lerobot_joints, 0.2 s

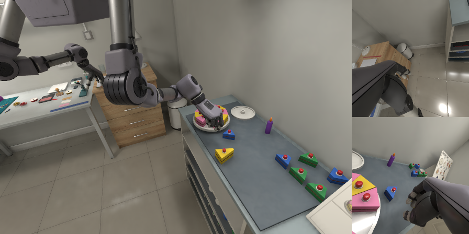R joints -34 8 99 -32 -75 111, 163 -429 107, -1 -3 -100, -10 -99 3, 16, tips 15 31 124, 22 63 125, 5 63 125, -11 40 66, -27 38 59. L joints -46 13 135 6 -72 6, 167 305 212, -33 4 -94, -94 5 34, 96, tips 15 12 123, 26 -105 124, 5 -106 125, -16 -106 122, -40 -102 103. Torso joints 718. Base. Camera -419 -599 604, 69 43 -58, 46 -88 -11
{"right_j1.pos": -33.9, "right_j2.pos": 8.4, "right_j3.pos": 99.1, "right_j4.pos": -32.0, "right_j5.pos": -75.4, "right_j6.pos": 111.0, "right_grip.pos": 17, "right_thumb_x.pos": 15.1, "right_thumb_y.pos": 31.4, "right_thumb_z.pos": 124.4, "right_index_x.pos": 21.8, "right_index_y.pos": 62.6, "right_index_z.pos": 125.2, "right_middle_x.pos": 5.0, "right_middle_y.pos": 62.7, "right_middle_z.pos": 124.9, "right_ring_x.pos": -11.3, "right_ring_y.pos": 40.0, "right_ring_z.pos": 66.0, "right_little_x.pos": -27.0, "right_little_y.pos": 37.6, "right_little_z.pos": 59.5, "left_j1.pos": -45.9, "left_j2.pos": 12.8, "left_j3.pos": 135.4, "left_j4.pos": 5.9, "left_j5.pos": -71.6, "left_j6.pos": 5.9, "left_grip.pos": 100, "left_thumb_x.pos": 15.0, "left_thumb_y.pos": 12.0, "left_thumb_z.pos": 123.1, "left_index_x.pos": 25.9, "left_index_y.pos": -105.4, "left_index_z.pos": 124.4, "left_middle_x.pos": 5.0, "left_middle_y.pos": -106.2, "left_middle_z.pos": 125.3, "left_ring_x.pos": -16.1, "left_ring_y.pos": -106.3, "left_ring_z.pos": 121.7, "left_little_x.pos": -39.7, "left_little_y.pos": -102.0, "left_little_z.pos": 103.2, "t1.pos": 717.9, "forward.pos": 0.0, "left.pos": 0.0, "turn_left.pos": 0.0}

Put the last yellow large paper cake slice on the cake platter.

{"right_j1.pos": -36.4, "right_j2.pos": 15.1, "right_j3.pos": 99.4, "right_j4.pos": -21.4, "right_j5.pos": -81.1, "right_j6.pos": 122.6, "right_grip.pos": 17, "right_thumb_x.pos": 15.2, "right_thumb_y.pos": 32.2, "right_thumb_z.pos": 124.4, "right_index_x.pos": 21.7, "right_index_y.pos": 62.5, "right_index_z.pos": 125.2, "right_middle_x.pos": 5.0, "right_middle_y.pos": 62.7, "right_middle_z.pos": 124.9, "right_ring_x.pos": -11.5, "right_ring_y.pos": 40.0, "right_ring_z.pos": 65.6, "right_little_x.pos": -27.3, "right_little_y.pos": 37.7, "right_little_z.pos": 58.7, "left_j1.pos": -45.9, "left_j2.pos": 12.7, "left_j3.pos": 135.4, "left_j4.pos": 5.7, "left_j5.pos": -71.6, "left_j6.pos": 5.8, "left_grip.pos": 100, "left_thumb_x.pos": 15.0, "left_thumb_y.pos": 11.9, "left_thumb_z.pos": 123.1, "left_index_x.pos": 25.9, "left_index_y.pos": -105.4, "left_index_z.pos": 124.4, "left_middle_x.pos": 5.0, "left_middle_y.pos": -106.2, "left_middle_z.pos": 125.3, "left_ring_x.pos": -16.1, "left_ring_y.pos": -106.3, "left_ring_z.pos": 121.7, "left_little_x.pos": -39.7, "left_little_y.pos": -102.0, "left_little_z.pos": 103.2, "t1.pos": 717.9, "forward.pos": -0.2, "left.pos": -0.1, "turn_left.pos": 0.0}
